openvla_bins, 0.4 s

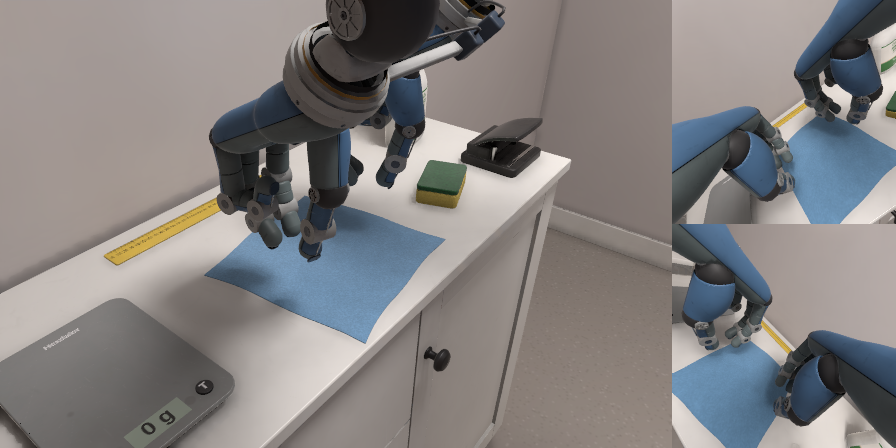R 45 -77 802, 0 84 55, -95 -17 27, 22, tips 26 51 198, 41 98 199, 11 99 199, -19 65 106. L -47 9 674, 1 84 54, 71 38 -59, 23, tips 26 -50 198, 41 -99 200, 11 -99 199, -18 -65 106. Camera 472, -1 -84 -55

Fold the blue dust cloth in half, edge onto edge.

125 157 149 128 129 126 36 128 128 128 128 128 128 128 128 128 128 128 128 124 157 149 128 130 129 38 128 128 128 128 128 128 128 128 128 128 128 128
